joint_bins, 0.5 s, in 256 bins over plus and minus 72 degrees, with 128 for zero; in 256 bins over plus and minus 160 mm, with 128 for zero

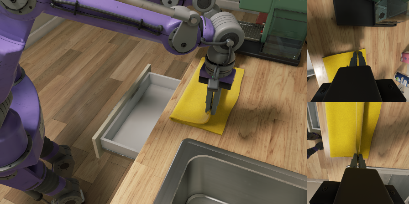R joints 17 28 104 2 85 -62, 531 -344 970, 0 0 -100, 71 -71 0, 4. L joints -23 52 93 -1 56 70, 724 -134 960, 44 -20 -88, 63 -63 46, 4. Torso joints 319. Camera 187 -805 1532, 25 68 -69, 93 -36 -1

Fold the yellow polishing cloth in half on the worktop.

129 133 133 128 128 127 0 127 133 129 128 127 129 0 128
